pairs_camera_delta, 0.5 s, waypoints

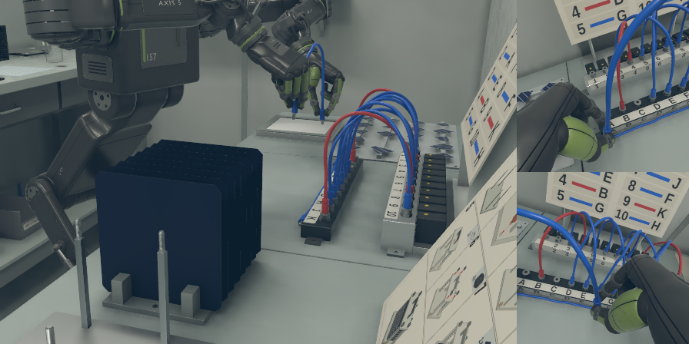R 71 -135 1104, 16 81 56, 88 14 -46, 0, tips 15 36 124, 16 57 126, 7 45 63, -10 43 56, -22 42 51. L 144 -138 1286, -12 99 -10, -96 -9 26, 0, tips 16 -37 124, 17 -57 125, 7 -45 63, -10 -42 56, -22 -41 51. Base. Camera 391, 2 -95 -31

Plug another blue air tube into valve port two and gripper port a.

R: position x=+10 y=-10 z=+47 rotation rx=+16.1 ry=+5.4 rz=-6.2 thumb thumb_x=+2 thumb_y=+11 thumb_z=-4 index index_x=+3 index_y=-13 index_z=-5 middle middle_x=+0 middle_y=-1 middle_z=+1 ring ring_x=+0 ring_y=+0 ring_z=+0 little little_x=+1 little_y=-2 little_z=+1 | L: position x=+14 y=-43 z=+5 rotation rx=-13.2 ry=-1.0 rz=+3.5 grip=+1 thumb thumb_x=+3 thumb_y=-15 thumb_z=-6 index index_x=+2 index_y=+15 index_z=-6 middle middle_x=+0 middle_y=+0 middle_z=+0 ring ring_x=-1 ring_y=+0 ring_z=+0 little little_x=+0 little_y=+0 little_z=+0 | base forward=+0 left=+0 turn_left=+0.0
